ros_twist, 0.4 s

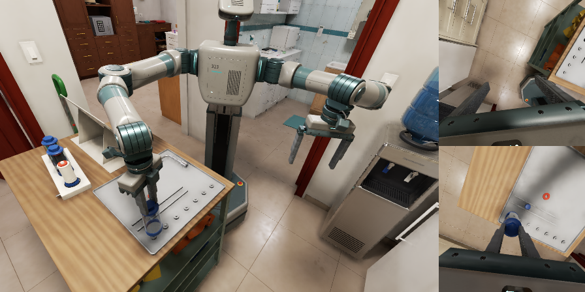R 767 -171 183, 0 0 -100, -97 24 0, 37. L 587 347 297, 0 0 -100, 0 -100 0, 128. Base. Camera 1141 53 727, -80 -4 -60, -11 99 8

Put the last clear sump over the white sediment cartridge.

right_twist: {linear: {x: -0.037, y: -0.107, z: 0.096}, angular: {x: -0.01, y: 0.01, z: 0.36}}
right_gripper: {position: 0.031}
left_twist: {linear: {x: 0.001, y: 0.001, z: -0.001}, angular: {x: 0.00, y: 0.00, z: 0.00}}
left_gripper: {position: 0.128}
cmd_vel: {linear: {x: 0.000, y: 0.000}, angular: {z: 0.000}}
